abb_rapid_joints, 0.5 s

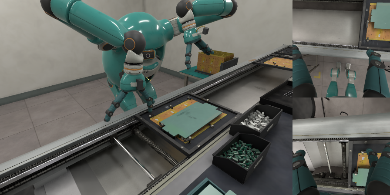R joints -14 132 35 104 -69 68 124, 482 -375 164, 0 -10 -99, 0 99 -10, 126, tips 0 -96 132, 12 104 128, -12 74 147. L joints 136 47 -75 118 -91 98 11, 457 21 264, 37 9 -92, 3 -100 -8, 126, tips 0 75 145, 12 -103 129, -12 -103 129. Torso joints 300. Camera 912 -644 484, -70 54 -46, 62 78 -3
T_ROB_R: MoveAbsJ [-13.9,131.6,34.6,103.7,-68.7,68.5,124.5], vmax, fine, tool0;
T_ROB_R: g_MoveTo 126.1;
T_ROB_R: Set_thumb [0.0,-95.7,132.2];
T_ROB_R: Set_index [11.5,103.7,128.2];
T_ROB_R: Set_middle [-11.5,73.6,146.7];
T_ROB_L: MoveAbsJ [136.2,47.0,-75.1,118.4,-91.2,97.9,11.5], vmax, fine, tool0;
T_ROB_L: g_MoveTo 126.1;
T_ROB_L: Set_thumb [0.0,74.7,144.8];
T_ROB_L: Set_index [11.5,-103.2,128.6];
T_ROB_L: Set_middle [-11.5,-103.2,128.6];
Set_torso [300.2];

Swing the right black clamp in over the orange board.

T_ROB_R: MoveAbsJ [-15.0,132.1,34.4,103.7,-68.9,67.0,124.7], vmax, fine, tool0;
T_ROB_R: Set_thumb [0.0,-95.6,132.3];
T_ROB_R: Set_index [11.5,103.7,128.4];
T_ROB_L: Set_thumb [0.0,73.7,145.4];
T_ROB_L: Set_index [11.5,-105.0,126.9];
T_ROB_L: Set_middle [-11.5,-105.3,126.3];
